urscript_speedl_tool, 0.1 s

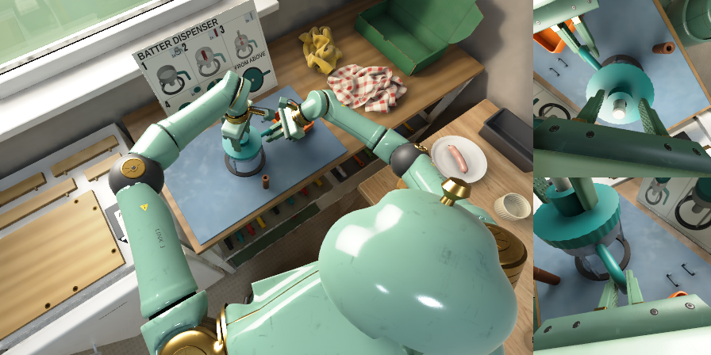R -6 820 501, -74 66 -12, -20 -5 98, 15. L -86 732 438, 0 100 0, -35 0 -94, 60. Base. Camera 877, -2 92 39, 100 2 0

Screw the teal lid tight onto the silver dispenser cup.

speedl(in_tool([0.000, 0.000, 0.000, 0.00, 0.00, 0.00]), a=5) # right
rq_move(253) # right
speedl(in_tool([0.000, 0.000, 0.000, -0.01, 0.00, -1.29]), a=5) # left
rq_move(116) # left
set_base([0.000, 0.000, 0.00])
